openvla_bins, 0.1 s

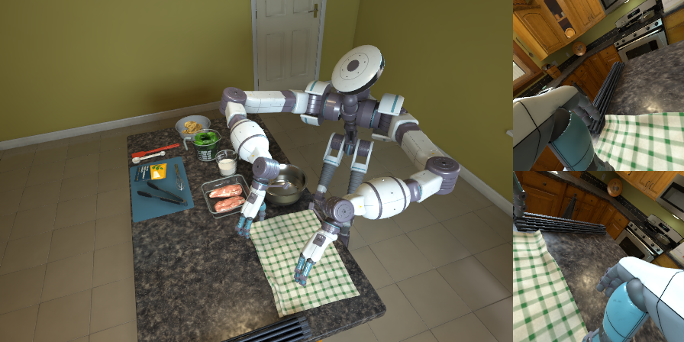R -11 225 1345, 3 75 66, -62 53 -58, 84, tips 21 6 153, 30 111 155, 6 110 155. L 183 356 1178, -9 84 54, 57 -40 72, 88, tips 21 -4 153, 30 -112 154, 5 -112 154. Camera 1156, -3 -76 -65

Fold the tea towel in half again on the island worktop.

133 135 124 127 115 116 182 128 128 128 128 128 128 128 128 128 140 121 139 132 117 114 193 128 128 128 128 128 128 128 128 128
